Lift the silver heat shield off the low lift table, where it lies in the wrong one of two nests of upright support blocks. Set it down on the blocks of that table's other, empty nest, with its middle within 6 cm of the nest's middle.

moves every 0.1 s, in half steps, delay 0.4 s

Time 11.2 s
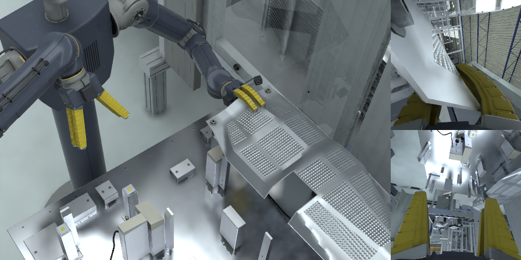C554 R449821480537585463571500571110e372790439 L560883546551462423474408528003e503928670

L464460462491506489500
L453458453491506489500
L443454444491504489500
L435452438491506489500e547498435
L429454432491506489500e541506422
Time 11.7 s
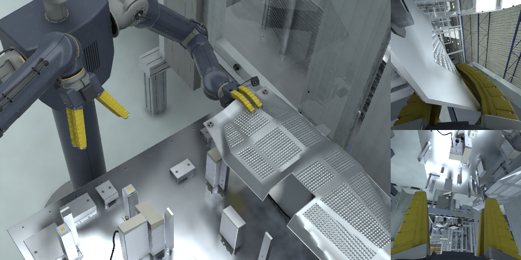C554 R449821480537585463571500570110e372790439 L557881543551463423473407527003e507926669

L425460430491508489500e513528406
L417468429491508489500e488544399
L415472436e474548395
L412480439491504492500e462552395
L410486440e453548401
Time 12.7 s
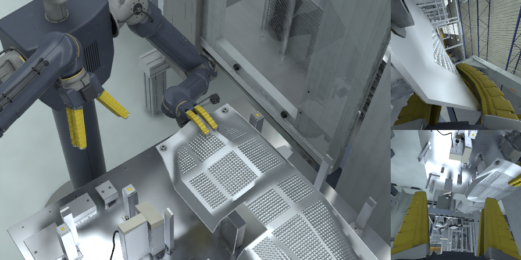C554 R449821480537585463571500570110e372790439 L520868511548463421469408525003e514935628

L410498446e434516425
L412500445e434510428
L413504443e438506435
L416510443e443502444
L420516442e448498450
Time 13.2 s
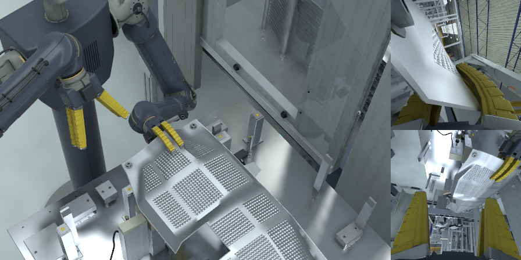C554 R449821480537585463571500570110e372790439 L495868495547462421469408525003e495944604

L423520445e450496456
L425524448e453496461
L431528452e460494466
L439530455e484488464
L450530461e515482460
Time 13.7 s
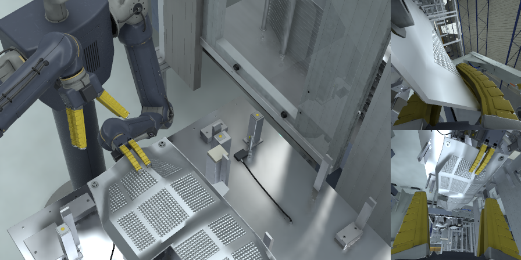C554 R449821480537585463571500570110e372790439 L473870480548462421469408526003e475946587

L460528469e534478460
L470526478e530484471
L478524484e526486478
L486520491e521490487
L493514495e512494492
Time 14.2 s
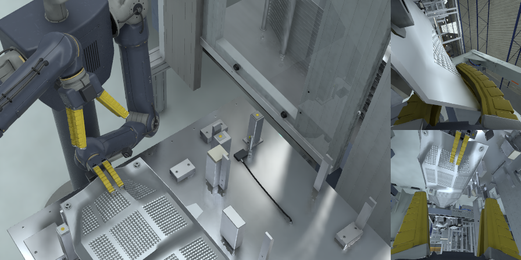C554 R449821480537585463571500570110e372790439 L455879467547462421469408526003e464945579

L496508498e509496495
L497504500492500494500e508496493
Le508496493
Le509496492
Le512494492
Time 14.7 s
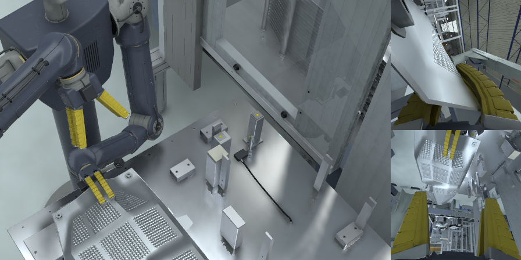C554 R449821480537585463571500570110e372790439 L450886463546462420470408526003e467943575

Le512494492
Le511494491
Le511494491
L501494502e512494492
Le512494492
L501494502e512494492
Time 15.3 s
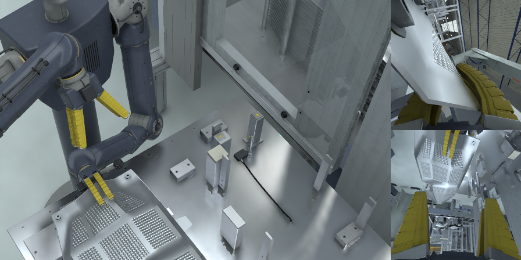C554 R449821480537585463571500571110e372790439 L449887463546463420470408525003e467943576

Le509496492
Le509496492
Le509496492
Le509496492
Le509496492
Le509496492
L501498502e509496495
L501504502492498494500e509498498
L500512503493498495500e508498501
L501518504e510500505
L500522506492502497500e514502509
L501524504e515502508
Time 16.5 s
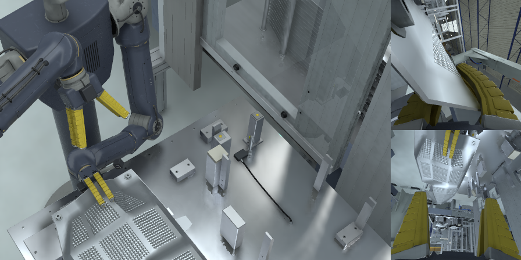C554 R449821480537585463571500571110e372790439 L449887463546462420470408525003e467943576

L503526503e511502506
L503526503e509502508
L500526503493500495500e509502508
L498526501e510500505
L500526500493500495500e508500503
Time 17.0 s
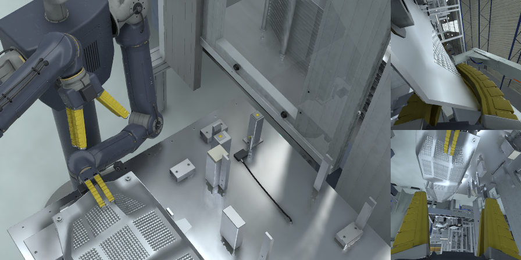C554 R449821480537585463571500571110e372790439 L449892464547464419471408525003e467944578

L501522502496498495500e505500503
L501520502499498498500e500502503
L500516500501498502500e494502502
L502512499507498505500e487502501
L502508499511498506500e482502500
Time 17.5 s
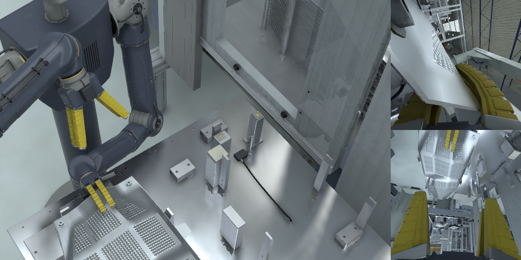C554 R449821480537585463571500571110e372790439 L449900464547464419471407524003e467946581

L500502500508498506500e484502500
L500500500e489500499
L500500500501500502500e494500500
Le499500498
Le500500497
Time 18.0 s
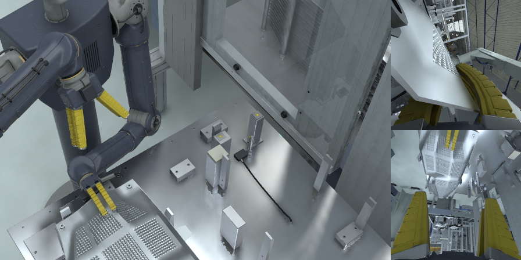C554 R449821480537585463571500571110e372790439 L449905464549471418474405518002e465946583

Le500500497
Le499500498
Le499500498
L500500500507500505540e500500497
L500500500507500505540
L500498500503502503540
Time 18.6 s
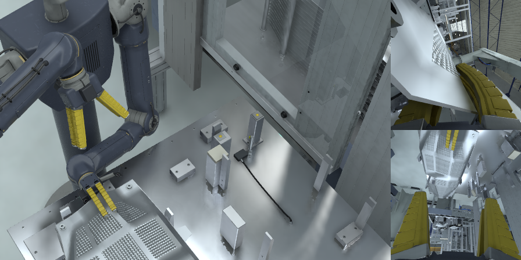C554 R449821480537585463571500571110e372790439 L449905464550473418475404516002e463946583

L500500500500502500540
L500500500500500500540
L500502500500500500528
hold
hold
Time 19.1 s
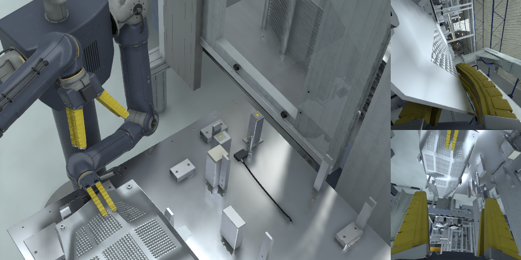C554 R449821480537585463571500571110e372790439 L449905464551477417477403513008e463946582

L497500503
L494500508
L486500518500502500500
L478498530500506500500
L470498542500508500500
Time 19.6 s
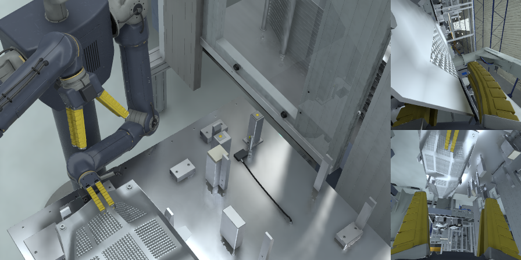C554 R449821480537585463571500571110e372790439 L449905464550477417477403513051e463946582

L463498551500508500500
L458496555500510500500
L455494555497512500500e506510537
L457492551494514500540e516506531
L455488545490518498540
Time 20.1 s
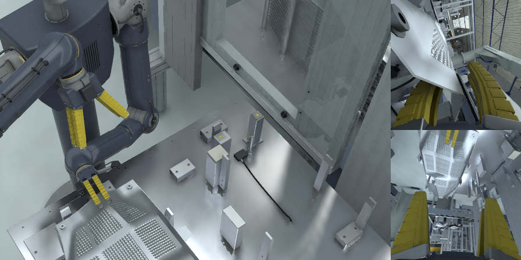C554 R449821480537585463571500571110e372790439 L445905470547477415478403514051e463948587

L452480539488524495540
L454478535485528495540
L457478530483528496540
L462478523483524496540
L470482518486520496537e540490491
